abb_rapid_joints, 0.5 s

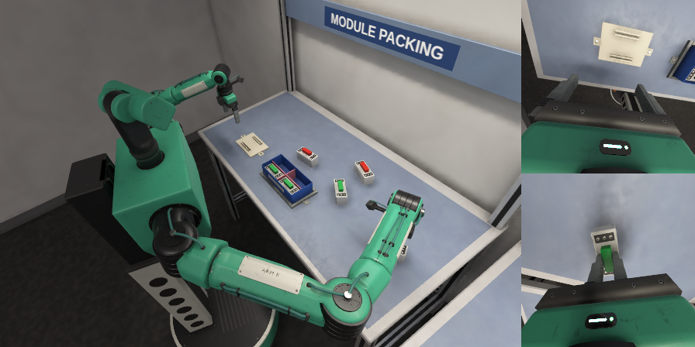R joints 84 42 -93 79 87 -82 -96, 686 -299 924, 0 0 -100, 73 68 0, 17. L joints -34 74 49 127 88 -110 -139, 354 503 1052, 0 0 -100, 24 -97 0, 110. Torso joints 663. Base. Camera 241 -691 1844, 11 69 -71, 94 -30 -15
T_ROB_R: MoveAbsJ [83.6,42.2,-93.1,78.7,86.9,-81.7,-96.0], vmax, fine, tool0;
T_ROB_R: g_MoveTo 17.4;
T_ROB_L: MoveAbsJ [-33.6,74.4,49.4,127.2,88.3,-109.6,-139.4], vmax, fine, tool0;
T_ROB_L: g_MoveTo 109.6;
Set_torso [663.4];
Set_base [0.0,0.0,0.0];

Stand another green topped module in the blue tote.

T_ROB_R: MoveAbsJ [85.7,42.8,-92.5,79.9,87.6,-83.9,-94.5], vmax, fine, tool0;
T_ROB_R: g_MoveTo 0.1;
T_ROB_L: MoveAbsJ [-33.6,74.3,49.4,127.3,88.1,-109.5,-139.5], vmax, fine, tool0;
Set_torso [664.6];
